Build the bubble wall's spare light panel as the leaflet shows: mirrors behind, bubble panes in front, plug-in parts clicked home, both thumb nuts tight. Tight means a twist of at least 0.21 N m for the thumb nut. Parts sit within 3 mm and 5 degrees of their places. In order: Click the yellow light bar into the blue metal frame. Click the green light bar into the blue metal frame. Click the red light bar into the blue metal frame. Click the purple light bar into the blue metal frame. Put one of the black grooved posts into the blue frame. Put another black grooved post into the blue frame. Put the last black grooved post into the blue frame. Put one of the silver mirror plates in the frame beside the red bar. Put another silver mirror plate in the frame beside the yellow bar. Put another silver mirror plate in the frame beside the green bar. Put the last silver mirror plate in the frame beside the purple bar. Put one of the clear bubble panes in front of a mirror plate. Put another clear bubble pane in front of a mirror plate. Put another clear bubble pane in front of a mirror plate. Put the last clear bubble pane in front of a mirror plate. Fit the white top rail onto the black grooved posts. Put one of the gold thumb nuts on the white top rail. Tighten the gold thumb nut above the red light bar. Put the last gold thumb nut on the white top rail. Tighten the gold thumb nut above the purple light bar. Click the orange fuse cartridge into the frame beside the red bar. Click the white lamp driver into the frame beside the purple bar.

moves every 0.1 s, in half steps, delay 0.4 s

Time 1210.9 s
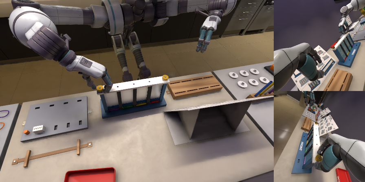C551 R460617353503600500599497486032t521532653i530584655m506584655e363576439 L587605414483589458534545583031t521468653i530417655m506416655e666592552

Ri500500499m500494500
Rt500502499i500498499m500499499
R500500500500506500500t501512497i500493498m500498498
R500500502500510500500t501521495i500487497m500496497
R500500502500518500500t502522494i500487496m500494497
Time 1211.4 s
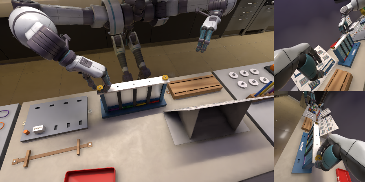C551 R460617353503600499599497487024t522533654i530580655m506575655e363576439 L587605414483589458533545583031t521468653i530417655m506416655e666592552

R500500500500524500500
R500498500500530500500i499487496
R500498502500536500500
R500498502498534500500t505523493i499486496m501493497
R500498500498528500500t508525492i499485495m501491497
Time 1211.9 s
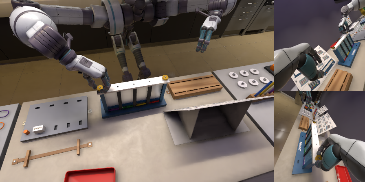C551 R460617353503600500597497477019t520536653i531578654m505575654e362577441 L587605414483589458534545583031t521468653i530417655m506416655e666592552

R500498498500522500500t509528491i498483494m501490496
R500498498500516500500t510528491
R500498498500510500500t511528491
hold
R498500498
